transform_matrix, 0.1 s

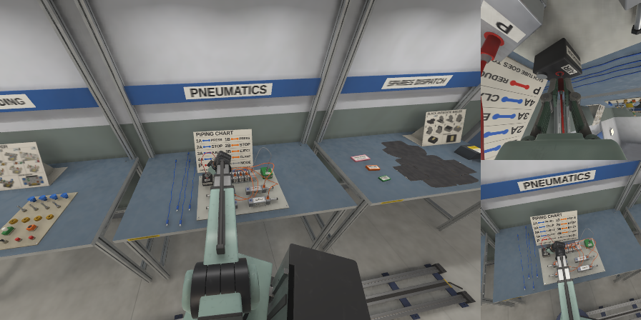R 383 -576 90, 57 -9 -82, 17 99 0, 10. Base. Camera -23 88 852, 20 -74 -65, -96 -27 0
matrix: -0.806 0.167 0.567 0.383 0.139 0.986 -0.094 -0.576 -0.575 0.003 -0.818 0.090; gripper: 0.010
base: 0.000 0.000 0.000

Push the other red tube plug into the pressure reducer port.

matrix: -0.807 0.167 0.566 0.383 0.139 0.986 -0.093 -0.577 -0.574 0.003 -0.819 0.084; gripper: 0.000
